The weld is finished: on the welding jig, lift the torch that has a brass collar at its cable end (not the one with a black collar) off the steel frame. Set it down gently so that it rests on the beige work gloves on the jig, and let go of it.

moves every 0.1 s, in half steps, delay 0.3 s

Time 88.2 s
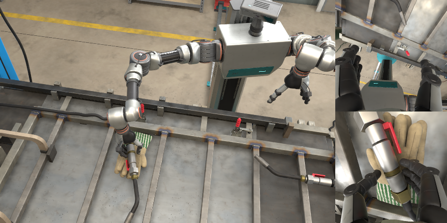C551 R466833464524596486404526513050t500467644i523530646m500535646r477539647e473777555 L629751478500600500401500486126t500576645i523426647m500426647r477426647e674732537

hold
Rt500498500
Rm500498500r500498500
Rr500497500
Rm500497501r500496501
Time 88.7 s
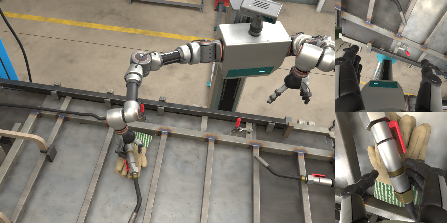C551 R466833464525596488404526506059t500462644i523536646m500539646r477544646e473777554 L629751478500600500401500486126t500576645i523426647m500426647r477426647e674732537

hold
Rr500495501
Rm500497500
Rm500496499r500494500
hold
Rr500494500
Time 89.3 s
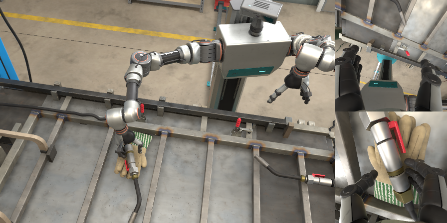C551 R466833464525596488403525506059t500462644i523536646m500538647r477544647e473777554 L629751478500600500401500486126t500576645i523426647m500426647r477426647e674732537

hold
Rr500494500
hold
Rm500501500
hold
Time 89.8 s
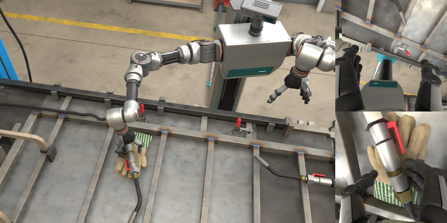C551 R466833464525596488403525506056t500462644i523536646m500536646r477541647e473777554 L629751478500600500401500486126t500576645i523426647m500426647r477426647e674732537

hold
hold
Rm500501500
Rr500496499
hold
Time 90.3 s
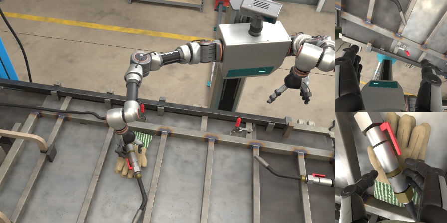C551 R466833464525596488404526507057t500462644i523536646m500537646r477540647e473777554 L629751478500600500401500486126t500576645i523426647m500426647r477426647e674732537

hold
R498500500504488502500t500500501r500499500
R494500500508478504500t500507500i500497500m500496500r500496500
R492500500508472504500t500517497i500491499m500491499r500492499
R492502502508470506500t500521496i500489499m500489499r500489499
R492502502510470507500t500526491i500484497m500485497r500485497
R492500500510472505500t500498502i500499501m500499501r500498501
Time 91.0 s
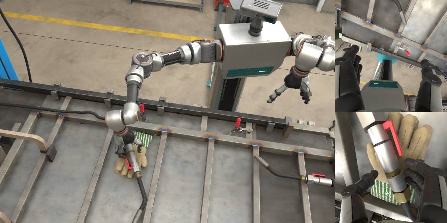C551 R465833464523597497403523491044t500470644i523532646m500532646r477535646e476775549 L629751478500600500401500486126t500576645i523426647m500426647r477426647e674732537

R496500500506482504500i500498502m500502501r500502501
R500500502502494502500t500503501i500498501m500497500r500497500
R500500502t500517495i500491498m500490498r500490498
Rt500523492i500489497m500487497r500487498
Rt500523490i500487496m500486496r500487497
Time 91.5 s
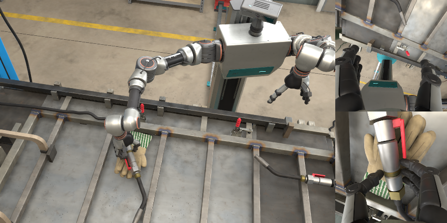C551 R463833465520598505405521476038t500474644i523526647m500530646r477532646e480774542 L629751478500600500401500486126t500576645i523426647m500426647r477426647e674732537

Rt500524489i500486496m500485496r500485497
Rt500526488i500483495m500482495r500483496
hold
Ri500484495
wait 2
R500496502498502500500
R498492506496504500500
R499490510496506498500
